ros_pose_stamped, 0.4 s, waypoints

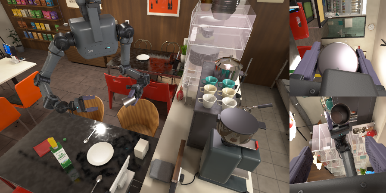R 435 -161 481, 25 97 0, 0 0 -100, 93. L 521 77 480, 72 -69 -7, -13 -23 97, 61. Base. Camera 1342 -183 1212, -71 31 -63, 42 91 -3
right_pose: {position: {x: 0.4349, y: -0.1614, z: 0.4814}, orientation: {x: -0.702, y: 0.091, z: -0.090, w: 0.700}}
right_gripper: {position: 0.0932}
left_pose: {position: {x: 0.5205, y: 0.0769, z: 0.4802}, orientation: {x: 0.703, y: 0.196, z: 0.345, w: 0.590}}
left_gripper: {position: 0.0614}
base: {forward: 0.0000, left: 0.0000, turn_left: 0.000}

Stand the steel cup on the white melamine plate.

right_pose: {position: {x: 0.4347, y: -0.1614, z: 0.4812}, orientation: {x: -0.702, y: 0.091, z: -0.090, w: 0.700}}
left_pose: {position: {x: 0.4892, y: 0.0099, z: 0.4816}, orientation: {x: 0.691, y: 0.188, z: 0.228, w: 0.660}}
left_gripper: {position: 0.0546}
base: {forward: -0.0001, left: -0.0001, turn_left: 0.000}
